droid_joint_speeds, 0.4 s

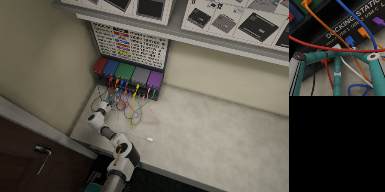R joints 67 5 -124 65 -7 -62 -77, 781 76 51, 94 2 -33, -30 -41 -86, 0, tips 0 -3 201, 5 4 201, -5 4 201. Torso joints 470. Base. Camera 300 -313 1097, 44 15 -88, 34 -94 1

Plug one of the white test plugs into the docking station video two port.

[-0.01, -0.03, 0.00, -0.10, 0.02, 0.06, -0.02, 1.00, 0.000, 0.000, 0.000, 0.000, 0.000, 0.000, 0.000, 0.000, 0.000, 0.000, 0.000, 0.000, 0.000]
